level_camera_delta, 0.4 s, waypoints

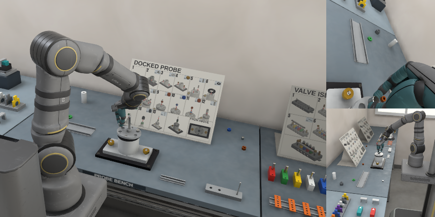R -102 596 945, -1 100 0, -49 0 87, 1, tips 13 30 104, 13 50 105, 6 38 53. Base. Camera 1592, 5 48 87, 100 -9 0

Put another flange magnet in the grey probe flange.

R500508500500500499499t501508498i501493498m500500500 B500500500
